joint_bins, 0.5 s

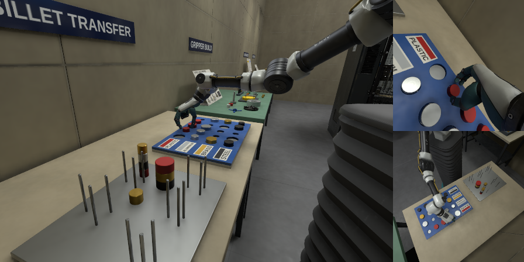R joints 28 48 48 62 -56 -36, 471 -630 37, 0 0 -100, 100 0 0, 37, tips 15 20 124, 25 72 126, 6 72 126, -10 42 56, -22 42 51. Torso joints 457. Base. Camera 463 276 339, -5 -94 -34, -100 4 3

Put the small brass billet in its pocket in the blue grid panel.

101 131 207 131 100 150 135 128 128 128 128 130 128 128 130 128 128 128 132 129 125 131 128 128 128 128
